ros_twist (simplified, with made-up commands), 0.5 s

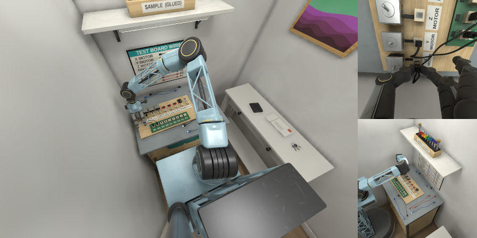R 646 285 69, -6 4 -100, -100 -3 6, 3, tips 0 -15 175, 30 95 176, 0 12 178, -30 95 176. Base. Camera 5 178 901, 50 -20 -84, -37 -93 0

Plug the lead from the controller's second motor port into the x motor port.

twist: {linear: {x: 0.000, y: -0.001, z: -0.008}, angular: {x: 0.00, y: 0.00, z: 0.01}}
gripper: {position: 0.000}
thumb: {thumb_x: 0.000, thumb_y: 0.000, thumb_z: 0.000}
index: {index_x: 0.000, index_y: 0.000, index_z: 0.000}
middle: {middle_x: 0.000, middle_y: 0.000, middle_z: 0.000}
ring: {ring_x: 0.000, ring_y: 0.000, ring_z: 0.000}
cmd_vel: {linear: {x: 0.000, y: 0.000}, angular: {z: 0.000}}
